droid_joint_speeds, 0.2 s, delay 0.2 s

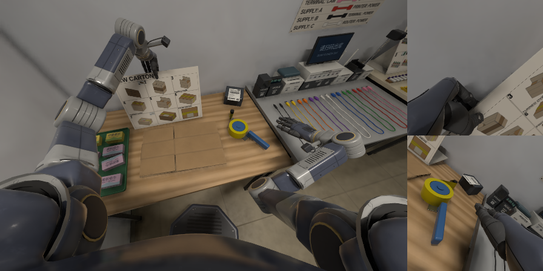R joints 4 27 48 94 24 -96 -65, 482 -377 877, 17 6 -98, 93 32 17, 28, tips 56 104 74, 27 141 101, 4 153 102, -17 144 97, -40 121 88. L joints 27 81 -56 52 44 -78 26, 709 272 1046, -3 -1 -100, -98 -20 3, 0, tips 15 -36 124, 21 -48 125, 4 -47 124, -13 -47 122, -27 -49 110. Torso joints 586. Base. Head 3 56. Camera 105 4 1435, 56 3 -83, 6 -100 0

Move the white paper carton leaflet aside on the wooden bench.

[0.00, 0.00, 0.00, 0.00, 0.00, 0.00, 0.00, 0.71, 0.000, 0.000, 0.000, 0.000, 0.000, 0.000, 0.000, 0.000, 0.000, 0.000, 0.000, 0.000, 0.000, 0.000, 0.000, -0.20, 0.06, 0.05, -0.56, -0.01, 0.37, -0.22, 1.00, 0.000, 0.000, 0.000, 0.000, 0.000, 0.000, 0.000, 0.000, 0.000, 0.000, 0.000, 0.000, -0.001, 0.009, -0.005, 0.000, 0.000, 0.000, 0.00, 0.00, 0.00]
